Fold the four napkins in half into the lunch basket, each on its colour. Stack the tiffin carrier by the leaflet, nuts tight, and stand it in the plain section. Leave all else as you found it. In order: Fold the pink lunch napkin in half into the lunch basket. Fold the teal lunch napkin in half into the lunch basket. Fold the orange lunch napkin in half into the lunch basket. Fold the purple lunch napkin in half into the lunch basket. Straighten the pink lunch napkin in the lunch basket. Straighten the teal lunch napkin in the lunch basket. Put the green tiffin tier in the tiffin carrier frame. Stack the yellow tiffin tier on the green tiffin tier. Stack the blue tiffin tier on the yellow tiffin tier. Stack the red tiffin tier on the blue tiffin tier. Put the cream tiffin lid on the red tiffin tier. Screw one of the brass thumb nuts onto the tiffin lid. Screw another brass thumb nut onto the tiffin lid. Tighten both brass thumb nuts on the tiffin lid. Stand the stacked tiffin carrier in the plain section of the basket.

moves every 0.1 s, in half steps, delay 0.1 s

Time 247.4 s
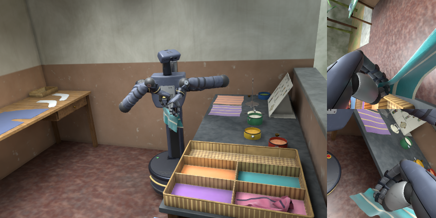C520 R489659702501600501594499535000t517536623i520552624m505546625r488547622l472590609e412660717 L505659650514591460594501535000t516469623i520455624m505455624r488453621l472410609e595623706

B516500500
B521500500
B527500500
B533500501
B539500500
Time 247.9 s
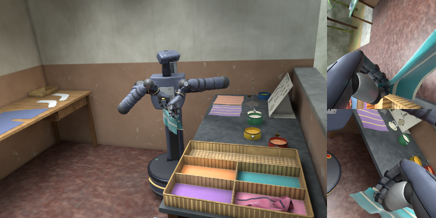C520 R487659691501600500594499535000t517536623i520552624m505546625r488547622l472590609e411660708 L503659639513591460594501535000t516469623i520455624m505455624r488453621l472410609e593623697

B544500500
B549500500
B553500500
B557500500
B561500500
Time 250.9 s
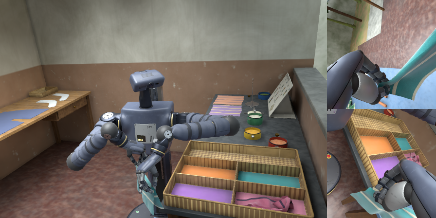C520 R455659512501600501594499534000t517536623i520552624m505546625r488547622l472590609e378660528 L471659460513591460594501534000t516469623i520455624m505455624r488453621l472410609e561623516

hold
B500500506
B500500515
B500500525
R501500498500498500500 L504502498 B500500533
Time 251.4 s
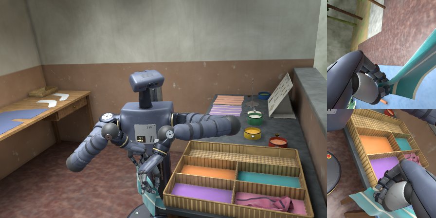C520 R457659510501600501593499537000t517536623i520552624m505546625r488547622l472590609e380660524 L475659459514591460593501537000t516469623i520455624m505455624r488453621l472410609e562623516

R503500500 B500500542
B500500550
L502498501 B500500557
L503498500 B500500564
L503500500 B500500569
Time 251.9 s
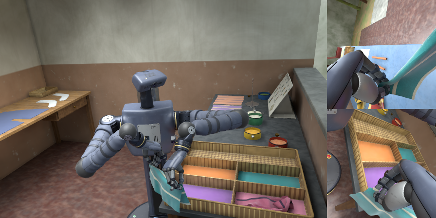C520 R475659510501600501584499554000t517536623i520552624m505546625r488547622l472590609e395660511 L502659463521591464585501553000t516469623i520455624m505455624r488453621l472410609e576623533

B500500574
B500500577
B500500580
B500500582
B500500583
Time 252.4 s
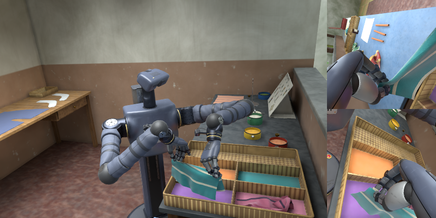C520 R503659517501600501566499575000t517536623i520552624m505546625r488547622l472590609e424660495 L542659479531591471566501575000t516469623i520455624m505455624r488453621l472410609e593623567

L502498501 B500500582
B500500580
B499500578
B499500574
L497500500 B500500569
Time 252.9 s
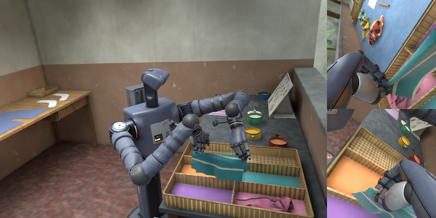C520 R528659532500600501540499591000t517536623i520552624m505546625r488547622l472590609e460660488 L577659508538591481541501591000t516469623i520455624m505454624r488453621l472410609e600623607

B501500563
B500500557
B500500550
B500500542
L498498499 B500500533
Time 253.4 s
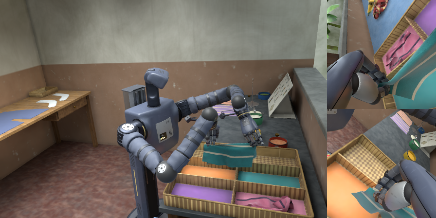C520 R543659548500600501520499598000t517536623i520552624m505546625r488547622l472590609e488660490 L596659534541591490521502598000t516469623i520455624m505454624r488453621l472410609e596624638

B500500524
L498500496 B500500515
R497500498 L498500496
hold
hold
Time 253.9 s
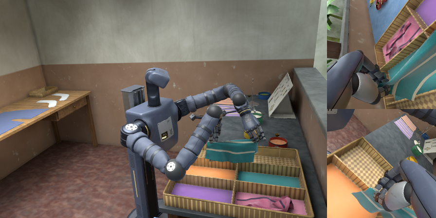C520 R547659553500600501513499599000t517536623i520552624m505546625r488547622l472590609e497660492 L600659542541591493514502599000t516469623i520455624m505454624r488453621l472410609e594623648

hold
hold
hold
hold
hold
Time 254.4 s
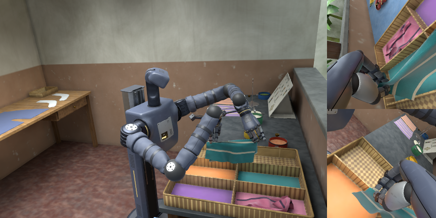C520 R546659553500600501514499599000t517536623i520552624m505546625r488547622l472590609e497660492 L600659542541591493514501599000t516469623i520455624m505454624r488453621l472410609e594623648

hold
hold
hold
hold
hold
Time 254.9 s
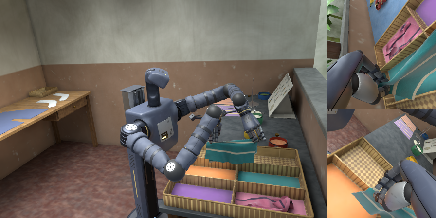C520 R546659553500600501514499599000t517536623i520552624m505546625r488547622l472590609e497660492 L600659542541591493514501599000t516469623i520455624m505454624r488453621l472410609e594623648

hold
hold
hold
hold
hold
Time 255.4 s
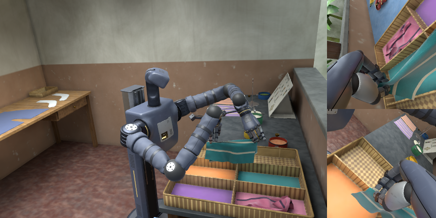C520 R546659553500600501514499599000t517536623i520552624m505546625r488547622l472590609e497660492 L600659542541591493514501599000t516469623i520455624m505454624r488453621l472410609e594623648

hold
hold
hold
R522502491500504500500e500486497 L520502487500504500500
R545506484500506500500e501474496 L540506473500506500500
R556510479500508500500e507476500 L548510466500506500500
